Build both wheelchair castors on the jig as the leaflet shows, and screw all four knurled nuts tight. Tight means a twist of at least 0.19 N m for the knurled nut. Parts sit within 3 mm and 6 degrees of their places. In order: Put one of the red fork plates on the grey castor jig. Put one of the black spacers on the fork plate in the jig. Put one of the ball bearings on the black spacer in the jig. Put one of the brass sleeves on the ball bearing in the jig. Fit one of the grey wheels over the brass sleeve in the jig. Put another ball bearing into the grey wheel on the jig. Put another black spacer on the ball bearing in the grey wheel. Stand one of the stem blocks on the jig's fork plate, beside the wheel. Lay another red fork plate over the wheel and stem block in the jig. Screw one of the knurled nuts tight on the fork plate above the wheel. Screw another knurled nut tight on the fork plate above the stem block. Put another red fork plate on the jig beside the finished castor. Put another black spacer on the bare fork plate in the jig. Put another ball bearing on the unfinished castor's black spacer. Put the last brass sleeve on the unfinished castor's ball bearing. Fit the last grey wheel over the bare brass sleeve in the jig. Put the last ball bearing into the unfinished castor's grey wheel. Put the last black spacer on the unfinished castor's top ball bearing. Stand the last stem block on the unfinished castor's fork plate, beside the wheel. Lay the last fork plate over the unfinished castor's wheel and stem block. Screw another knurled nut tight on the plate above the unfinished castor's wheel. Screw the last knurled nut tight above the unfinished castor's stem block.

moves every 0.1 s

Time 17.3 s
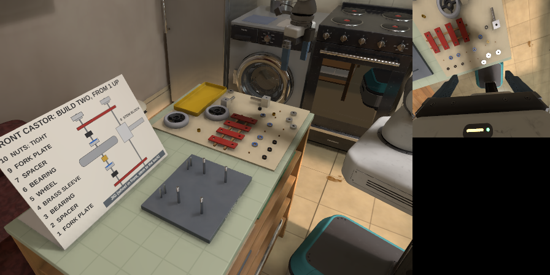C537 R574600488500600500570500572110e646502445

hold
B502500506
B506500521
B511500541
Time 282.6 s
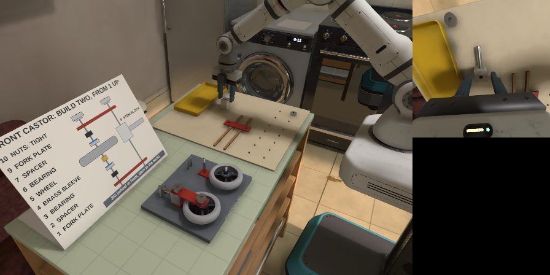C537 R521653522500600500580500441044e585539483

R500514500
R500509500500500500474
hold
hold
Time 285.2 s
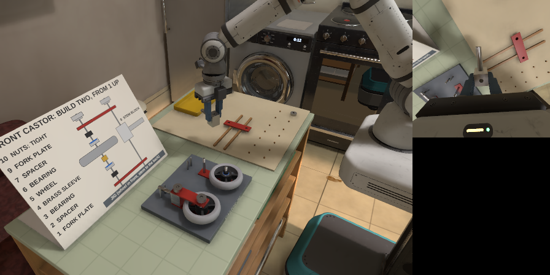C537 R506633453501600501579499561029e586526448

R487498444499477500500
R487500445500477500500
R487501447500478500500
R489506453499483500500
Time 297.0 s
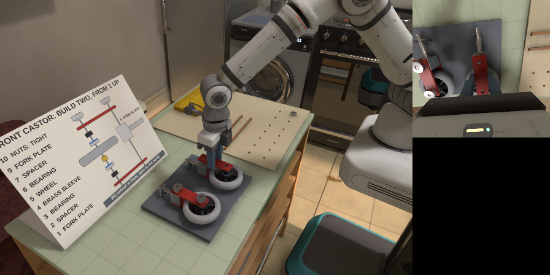C537 R507646415500600501551499586029e580532429

R501506500
R500505500
R500505500
R500505500
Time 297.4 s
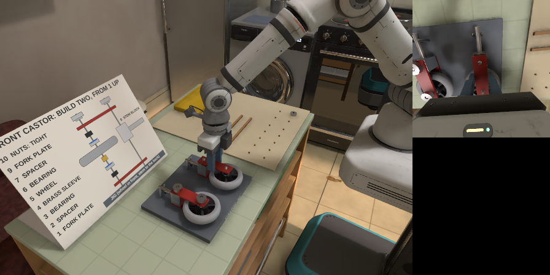C537 R507649415500600501551499586029e579533428

R500505500
R501504500
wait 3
R500500500500500500500
hold
hold
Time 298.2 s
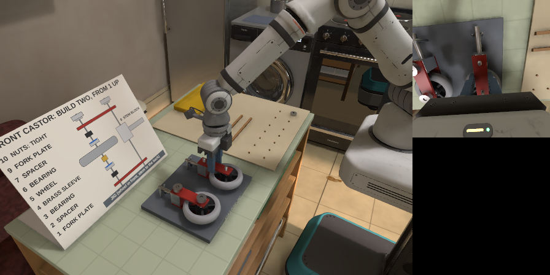C537 R507650415500600501551500586029e579533428

hold
R500500500500500500515
R500500500500500500513
hold
hold
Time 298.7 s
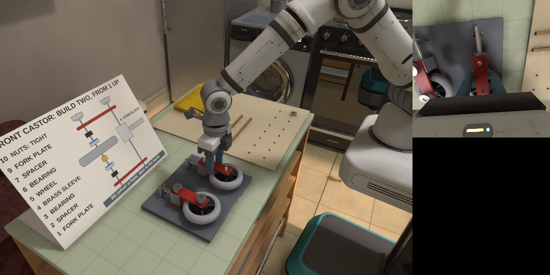C537 R507650415500600501551500586042e579533428

R500495500
R500482501
R506473506500496500500
R519475519500486500500
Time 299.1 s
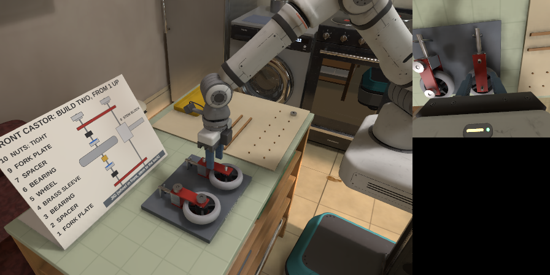C537 R508644416500600501549500587042e582530429

R531484532500478500500
R536492540500474500500
R537498541500473499503
R538502540500473499500
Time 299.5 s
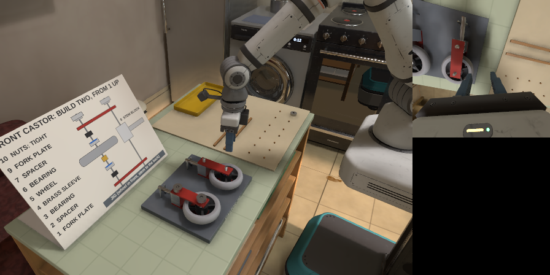C537 R521640431500600500517500598044e592521437

R538503540500473500496
R538503540501472500500
R537503541501472500500
R536504540501472499500
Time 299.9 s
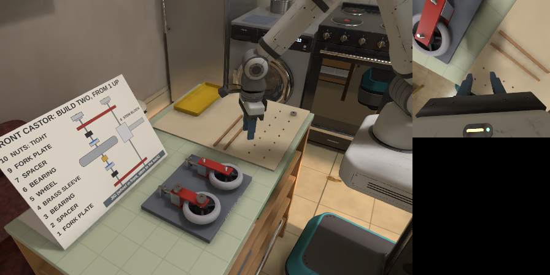C537 R536641447499600500479500598040e601515444

R536505540500472499500
R535504540500472500500
R535504541501472500500
R537504541501472500500
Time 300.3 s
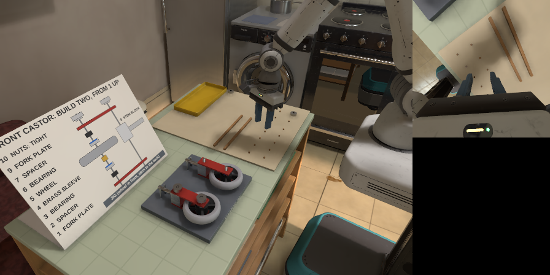C537 R551643464499600500443500582040e608512451

R537504540501472499500
R537503540501472499500
R536503540501472500500
R536504541500472500500
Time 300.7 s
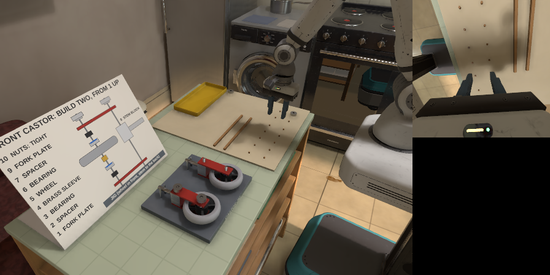C537 R565645480499600500416499554040e614510458

R537505542500472500500
R537505542501472499500
R535506539501476499500
R531508535501485500500
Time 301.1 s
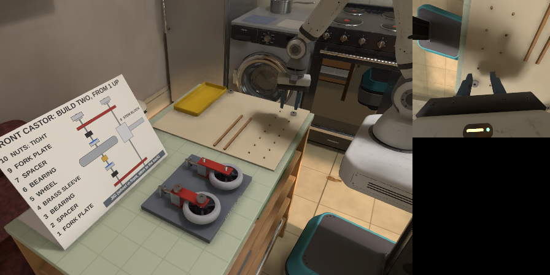C537 R580647497499600500402500519040e620509467

R526510529501493500500
R519508520
R511506512
R504503506
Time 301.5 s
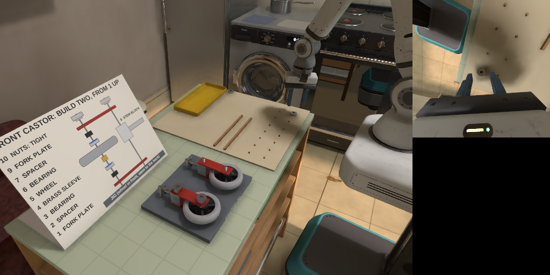C537 R588650506499600500401499512040e621511473

hold
hold
hold
hold
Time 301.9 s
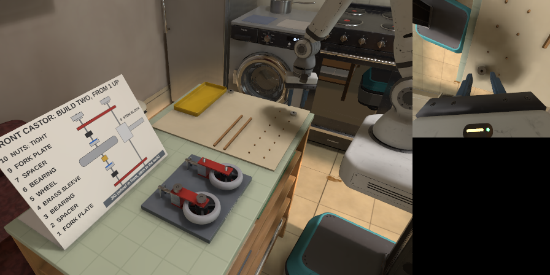C537 R588650507499600501401499513040e621511473

hold
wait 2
R500503500
R500510501
R499517502
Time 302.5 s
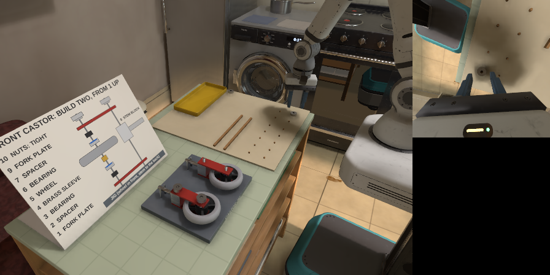C537 R588653507500600501401499513040e620512474

R499520502
R500519501
R500515500
R500511500500500500474
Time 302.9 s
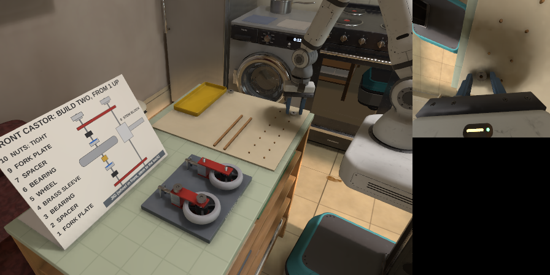C537 R588660507500600500401499513040e615516479

hold
hold
hold
hold
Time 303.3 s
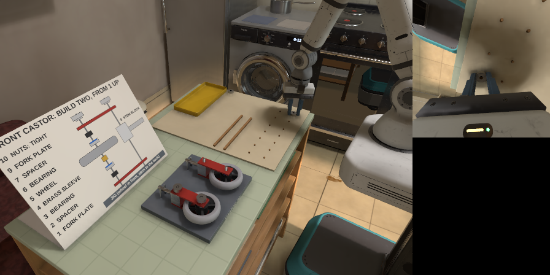C537 R588661507500600500401500513023e614517480

hold
hold
hold
R501487500
R500472500
